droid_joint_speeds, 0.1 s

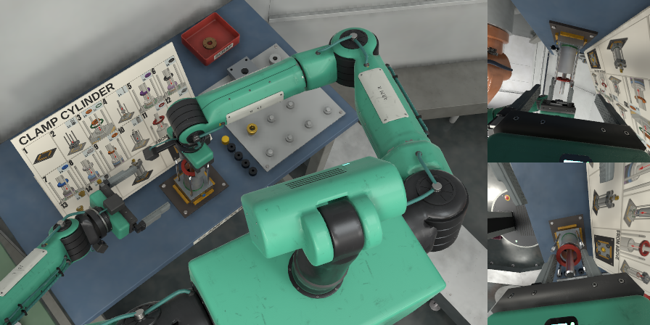R joints 75 18 -94 105 -106 86 -14, 479 18 134, 0 0 -100, 98 21 0, 49. L joints 44 64 -84 114 -5 21 54, 464 134 138, 26 -94 -21, 96 26 0, 110. Torso joints 765. Base. Camera -90 230 1436, 36 -22 -91, -46 -89 4

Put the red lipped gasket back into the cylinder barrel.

[-0.01, 0.00, -0.01, -0.02, -0.01, -0.01, -0.02, 0.57, 0.00, 0.00, 0.00, 0.00, 0.00, 0.00, 0.00, 0.00, 0.000, 0.000, 0.000, 0.00]
